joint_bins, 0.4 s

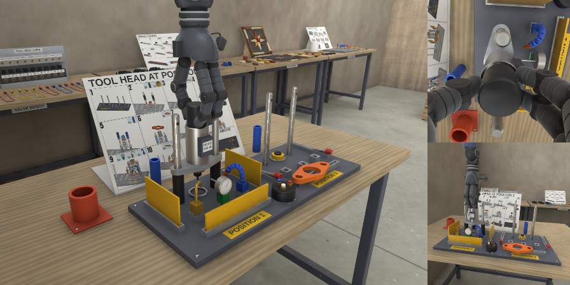R joints 114 18 -119 97 -66 19 -23, 790 -30 1014, 0 0 -100, -98 -18 0, 36, tips 0 -30 177, 15 28 178, -15 29 178. Torso joints 712. Base. Camera 180 291 1213, 80 -48 -36, -51 -86 0

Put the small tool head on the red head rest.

128 128 128 128 128 128 128 30 128 142 122 128 118 124 128 119 125 128 128 128 128
